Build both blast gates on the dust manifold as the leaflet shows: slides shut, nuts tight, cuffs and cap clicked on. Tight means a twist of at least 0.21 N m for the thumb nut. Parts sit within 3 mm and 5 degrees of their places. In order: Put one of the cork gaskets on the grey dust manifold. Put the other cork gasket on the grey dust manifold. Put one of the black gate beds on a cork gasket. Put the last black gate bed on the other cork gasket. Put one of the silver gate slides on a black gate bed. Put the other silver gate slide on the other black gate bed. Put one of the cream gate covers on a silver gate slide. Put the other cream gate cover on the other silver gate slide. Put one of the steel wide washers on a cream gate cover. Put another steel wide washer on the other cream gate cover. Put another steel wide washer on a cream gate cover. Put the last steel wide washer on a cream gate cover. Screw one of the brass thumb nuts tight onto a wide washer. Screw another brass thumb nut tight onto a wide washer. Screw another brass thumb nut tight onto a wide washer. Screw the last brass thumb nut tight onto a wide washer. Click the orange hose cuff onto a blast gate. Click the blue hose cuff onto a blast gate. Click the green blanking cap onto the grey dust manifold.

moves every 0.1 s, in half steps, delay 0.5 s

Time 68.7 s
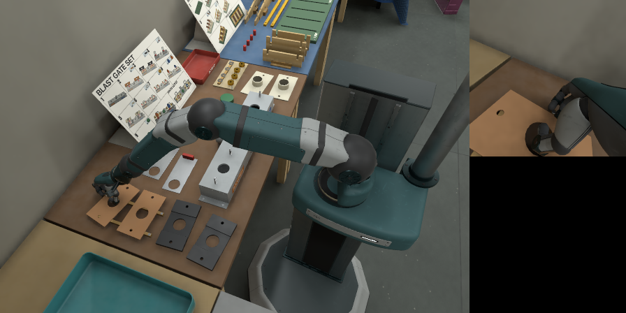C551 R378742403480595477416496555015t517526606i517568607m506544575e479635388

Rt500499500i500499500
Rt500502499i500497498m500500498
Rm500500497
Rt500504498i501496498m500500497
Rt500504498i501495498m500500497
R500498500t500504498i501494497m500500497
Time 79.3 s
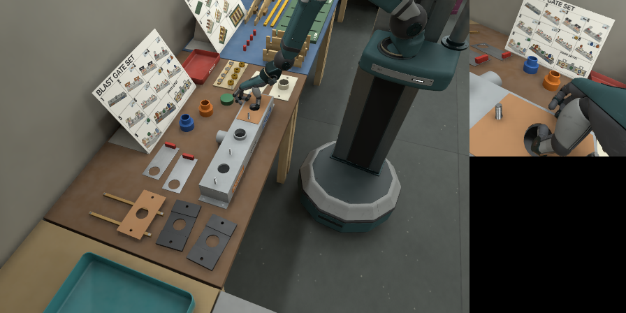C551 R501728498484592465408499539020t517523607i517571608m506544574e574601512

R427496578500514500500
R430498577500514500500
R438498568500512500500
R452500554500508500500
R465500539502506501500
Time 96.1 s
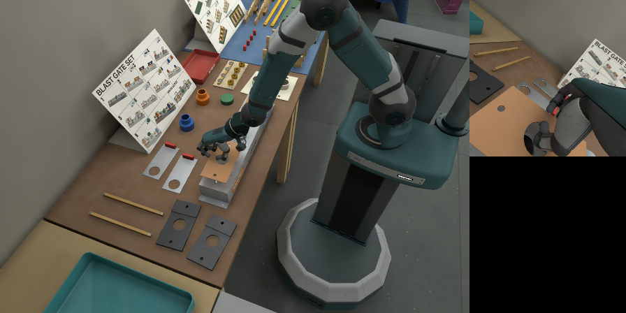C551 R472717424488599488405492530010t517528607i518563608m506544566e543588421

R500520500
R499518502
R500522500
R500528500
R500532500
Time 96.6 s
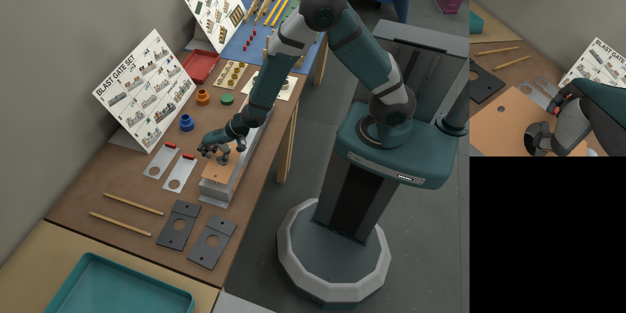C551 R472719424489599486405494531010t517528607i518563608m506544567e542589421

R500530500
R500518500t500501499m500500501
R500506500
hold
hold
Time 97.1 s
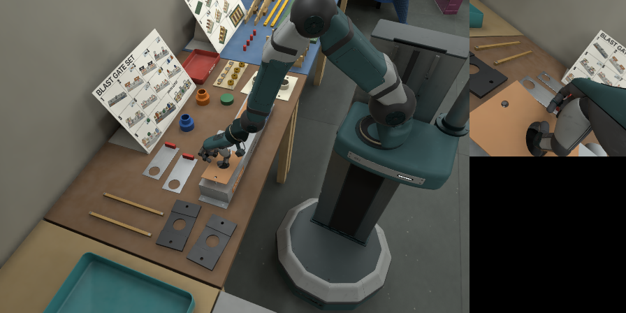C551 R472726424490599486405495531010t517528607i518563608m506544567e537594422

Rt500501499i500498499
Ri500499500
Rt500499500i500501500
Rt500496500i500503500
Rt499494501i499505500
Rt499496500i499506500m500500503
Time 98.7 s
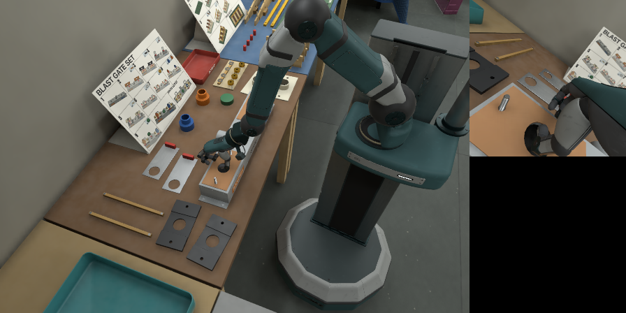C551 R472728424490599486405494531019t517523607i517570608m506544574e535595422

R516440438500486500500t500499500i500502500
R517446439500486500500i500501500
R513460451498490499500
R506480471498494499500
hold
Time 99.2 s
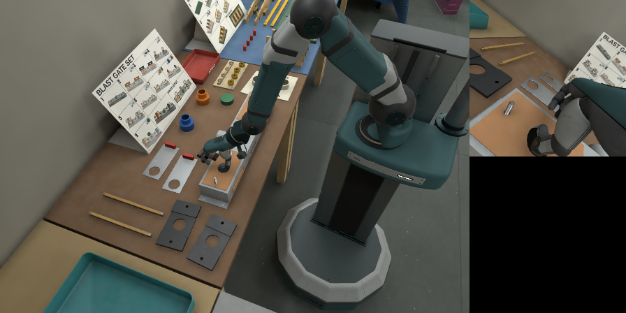C551 R473721419490598486404494527020t517523607i517571608m506544574e540590419

hold
hold
B501500500
R498500499 B509500500
B523500500
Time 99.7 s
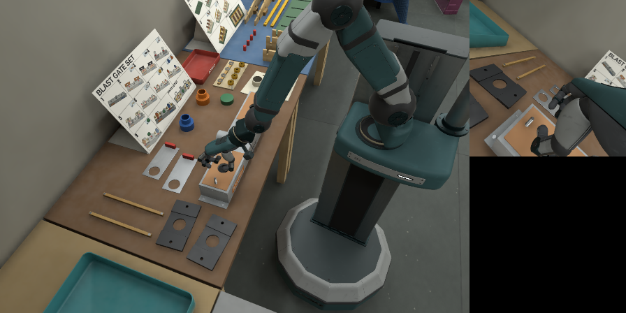C551 R476713409492599485402495520021t517522607i517572608m506544574e548584415

B539500502
B550500504
B555501504
B554501504
B548500502
B535500499
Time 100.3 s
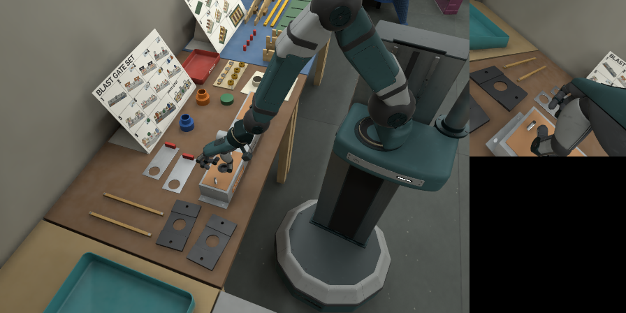C551 R473713404491598485402495521021t517522607i517572608m506544574e543584407

B519500500
hold
hold
hold
hold
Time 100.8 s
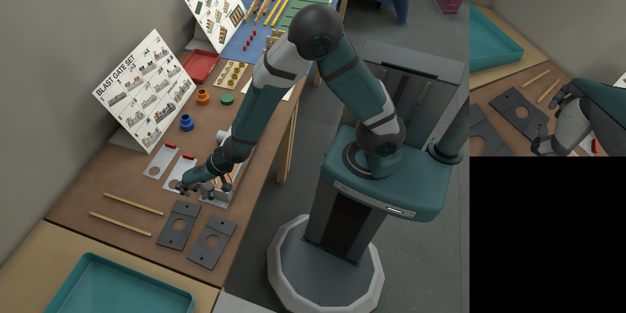C551 R460713381492599485402495520021t517522607i517572608m506544574e532584388

hold
hold
R505512494493506502500 B500500500
R508528484486512504500
R517550473478518508500
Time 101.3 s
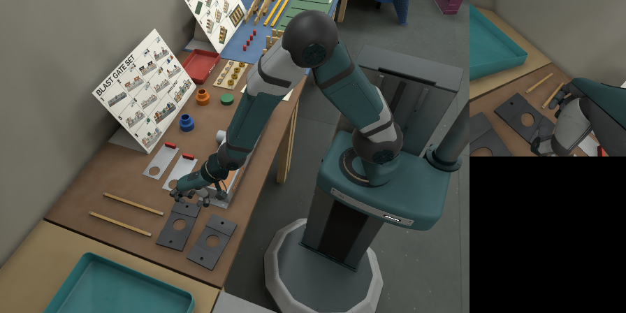C551 R458713377492598485402495519021t517522607i517572608m506544574e530584384

R524566465471524510500
R525574461467526509500
R524576462467522509500
R516564472476516506500
R508546484486510504500
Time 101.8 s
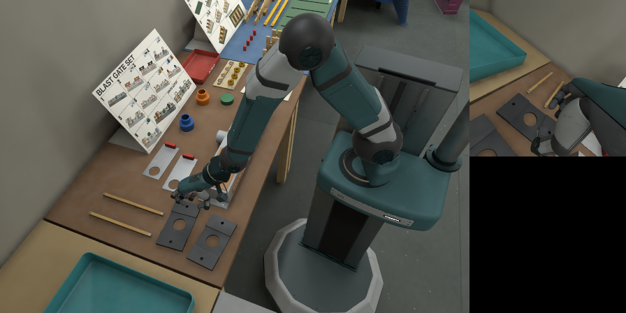C551 R459717375488597479404494526021t517522607i517572608m506544574e525588382

R505524494493504502500
hold
hold
hold
R498516499
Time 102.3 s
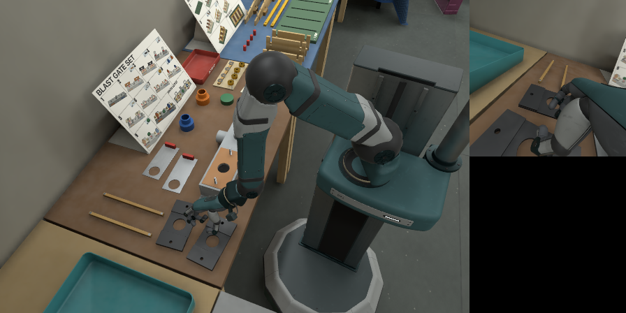C551 R463734366476588459410496544021t517522607i517572608m506544574e510604378

R497532497
R497538497
R498532499
R500520500
hold
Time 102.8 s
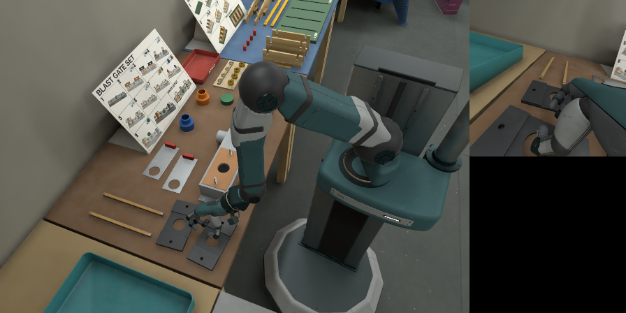C551 R464736365475587458411496545021t517522607i517572608m506544574e508606378

hold
Rt500506499i500495500
hold
Ri501495500
Rt501502500i501495500
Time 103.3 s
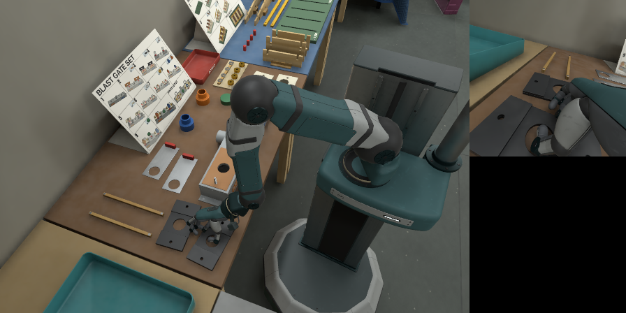C551 R463744365475587457411497545021t517522607i517572608m506544574e505613377

Ri501495500
Rt500501500i500495500
Rt500503500i500495500
Rt499500500i500499500
Rt500505498i501494497m500500499
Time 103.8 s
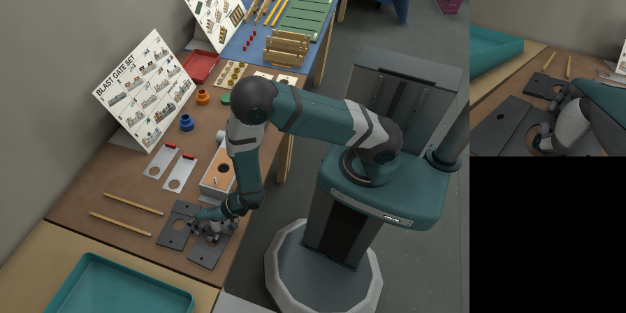C551 R464744365475587457411497545012t517528606i518566608m506544574e505613377

Rt501510495i502489493m500500497
Rt502515493i503486491
Rm500500497
Rt501516493i503484491m500500497
Rm500500497
Rm500500497
Rt501514493i503485492m500500497
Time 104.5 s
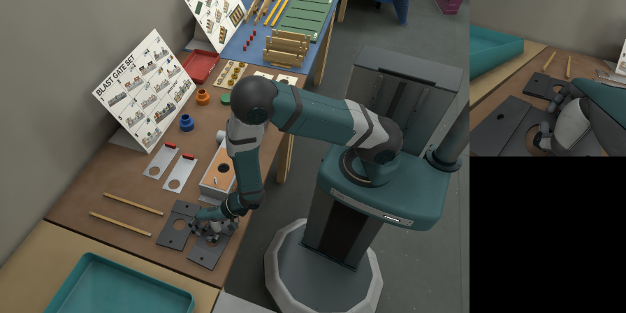C551 R464744365475587457411497545010t518529607i518563608m506544571e505612377

R503502497507494498500t501512494i503487493m500500497
R504502493515486494500t500510495i502489494m500500497
R503502490522478492500t500508496i502490495m500500497
R505502488525472492500i501491496m500501498
R507502485529466493500t499507496
R508502484532460493500t498506497i501492497
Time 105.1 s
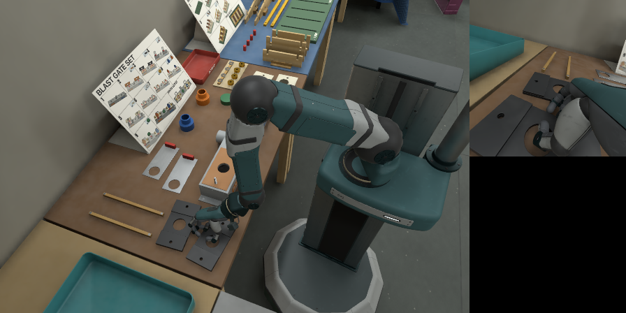C551 R464744365476587458411497545010t518529607i518563609m506544566e505612377

R508502481532458496500
R507502480533456498500
R504504483531456500500
R503504484530460502500i501493497
R503504487524464502500t498505497
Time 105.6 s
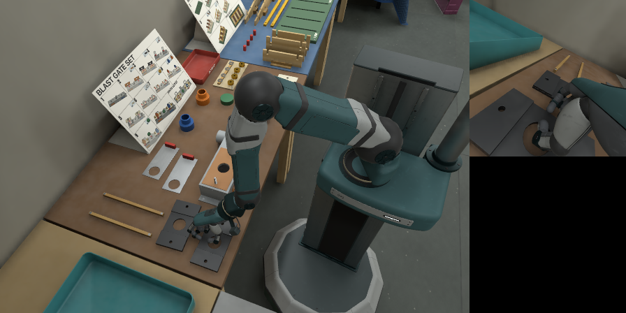C551 R465744363488595471403496524010t519529607i518563608m506545563e507608375

R503504490519472503500
R502504494506492502500
R500504500494508498500
R500504503494510498500
hold
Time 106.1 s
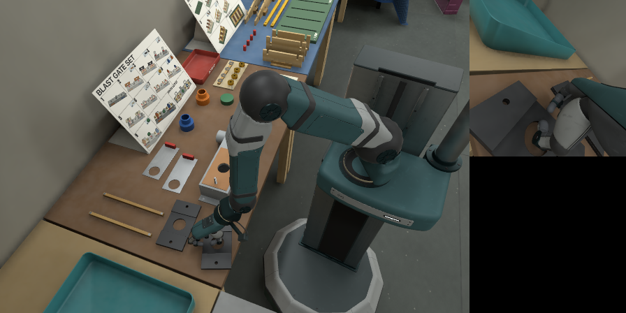C551 R467744359496600499402496482010t519529607i518563608m506545563e510605371

hold
R500504500
Rt499507496i501491497
Rt500512494i503487494m500500501
Rt500515492i503484492
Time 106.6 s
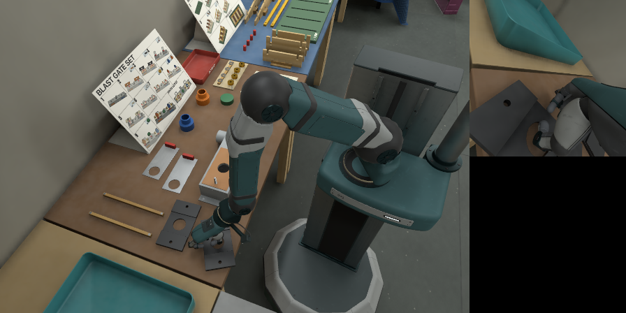C551 R467744359495600501402496479010t518529607i518563608m506545563e510605371

hold
Rt500516492m500500499
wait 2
R500486500
R500466500
R500446500
R500436500
R499434502
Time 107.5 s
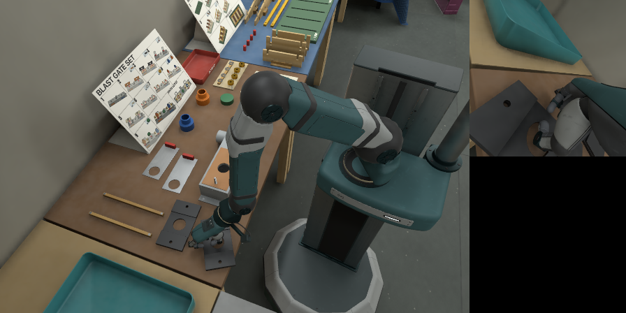C551 R467744359495600501402496479010t518529607i518563608m506545563e510605371

R499434504500502500500
R501436514500504500500
R503440528500508500500
R505450554500514500500
R506458578501520498500
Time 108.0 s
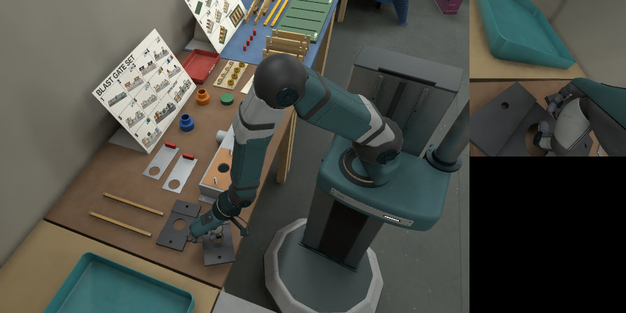C551 R467733359495600501402496479010t517529608i518563608m506545563e516597372

R506470602501524498500
R507478620500530500500
R509486630500532500500
R509488633501532498500
R509488633503532500500
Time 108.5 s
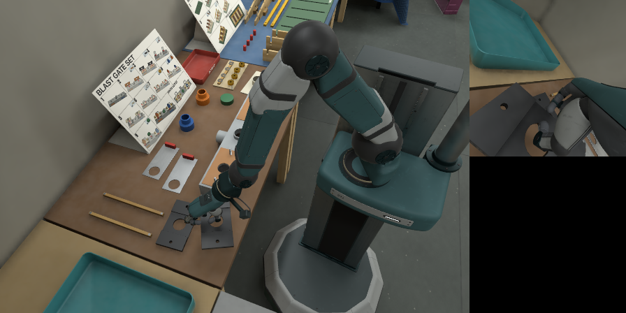C551 R468717369495600501401496488010t517529608i518563608m506545563e531583379

R509490633502532501500
R510494623502530501500
R510498607501524498500t501516490i503485493
R507506579501518498500
R506512552503510500500
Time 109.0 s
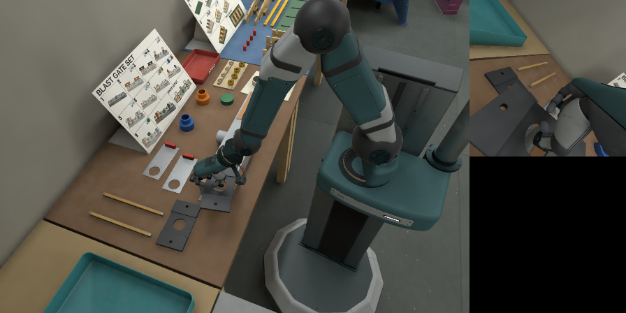C551 R471712401496600502401496517010t517529608i518563608m506545563e537580392

R504510527
R501504511500502500500
R502500504500502500500
hold
R502502501
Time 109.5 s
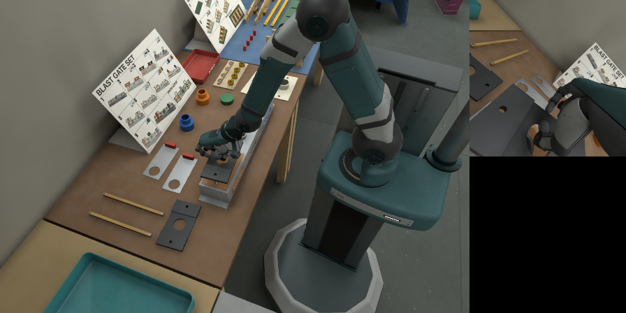C551 R473713423496600503406495535010t517529607i520563609m506545563e537581401

R500512500499504504500
R500520500496508507500
R500522500496508507500
R500520500
R500518500499502502500
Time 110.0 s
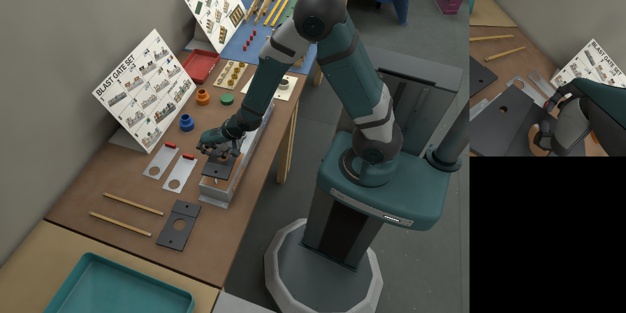C551 R473713424496600504407495536010t517529607i520563609m506545563e536582402

R500516500
R500516500
R500514500
R500510500t502514493i501483489
hold
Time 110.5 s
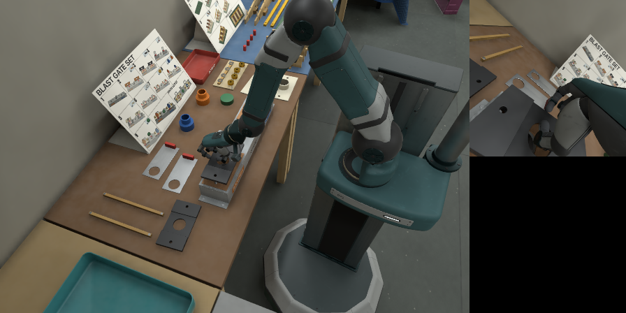C551 R473719424492600502409492540009t517530607i520563609m506545563e532586404

Rt502512495i500482488
hold
hold
R500488500
R502476501
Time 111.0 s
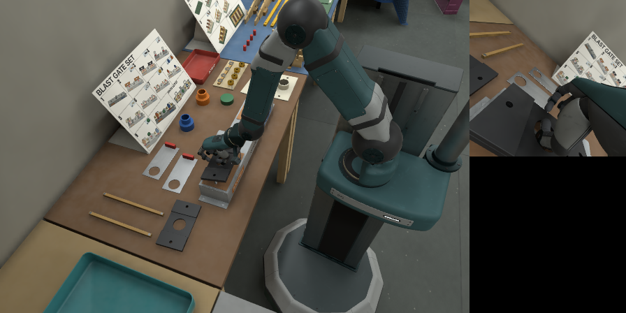C551 R472722424492600502409492541008t518532604i522564611m506545563e529588405

R502472501
R502476501
R499484502
hold
hold
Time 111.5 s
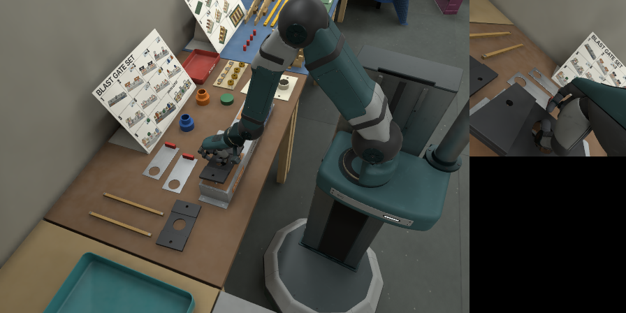C551 R472719424492600502409492541009t518530606i518564610m506545563e531586404

hold
R496490492500498500500
R495478481500496500500
R491470464500492500500
R486470452500488500500t500516491i503484491
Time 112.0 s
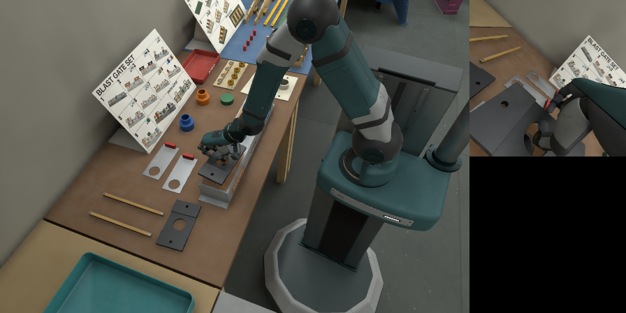C551 R473716424492600502409492541010t519529608i518563609m506545563e534584403

R486474452500488500500
R488478461500490500500
R494488476
hold
hold
